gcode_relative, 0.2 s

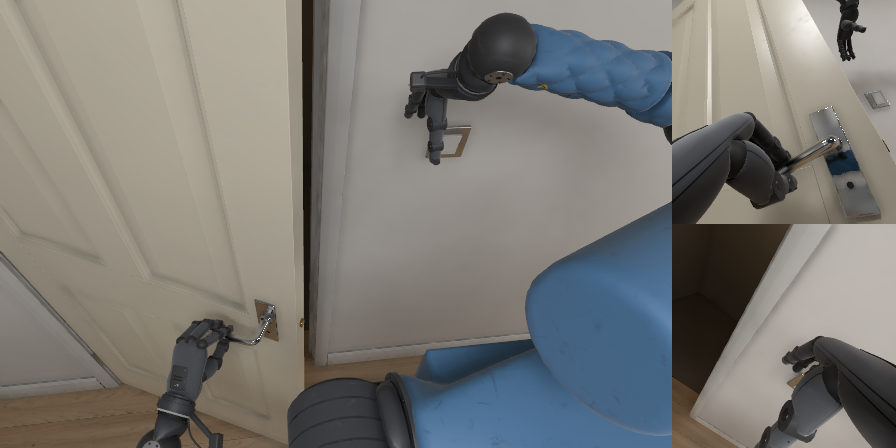R 468 59 1362, 0 0 -100, 100 0 0, 96, tips 17 -13 122, 29 106 124, 6 107 125, -18 107 121. L 327 423 1003, 77 -50 -40, -50 -8 -86, 3, tips 16 -33 123, 24 -51 125, 6 -53 123, -13 -54 121. Camera -62 297 1777, 64 -12 -76, -13 -99 5

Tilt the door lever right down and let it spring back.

T2 G91 G1 X-0.9 Y-1.5 Z-6.4 A-4.9 B2.1 C-0.1 S0.0
